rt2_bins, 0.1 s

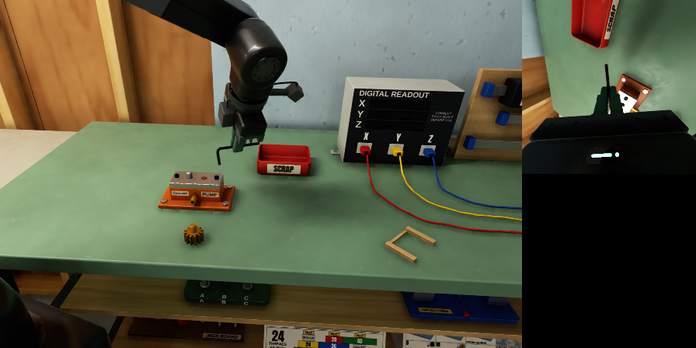R 520 -185 121, 36 32 -88, -65 -58 -48, 4. Camera -69 -455 415, 82 30 -49, 35 -94 2

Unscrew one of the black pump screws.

0 127 128 126 135 121 130 254
